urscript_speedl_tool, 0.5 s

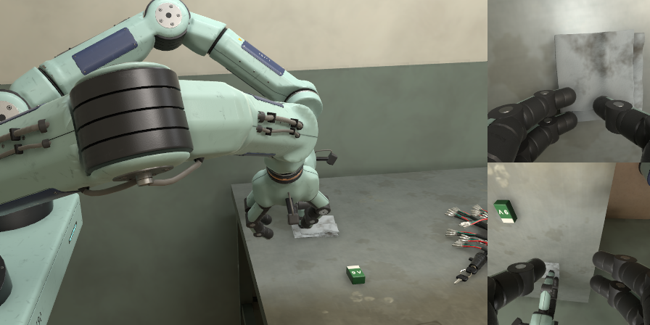R 68 460 983, 5 81 59, -100 8 -1, 53, tips 0 -38 177, 15 37 178, -15 37 178. L 126 582 1296, 0 100 -1, 1 -1 -100, 18, tips 0 40 176, 15 -1 175, -15 -1 175. Camera 606, -1 32 95, 100 3 0

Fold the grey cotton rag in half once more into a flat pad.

speedl(in_tool([0.113, 0.110, -0.139, 0.00, 0.00, 0.00]), a=5) # right
rq_move(167) # right
set_thumb([0.000, 0.000, 0.000]) # right
set_index([0.000, 0.000, 0.000]) # right
set_middle([0.000, 0.000, 0.000]) # right
speedl(in_tool([0.000, 0.000, 0.003, -0.05, 0.00, 0.00]), a=5) # left
rq_move(224) # left
set_thumb([0.000, 0.000, 0.000]) # left
set_index([0.000, 0.000, 0.000]) # left
set_middle([0.000, 0.000, 0.000]) # left
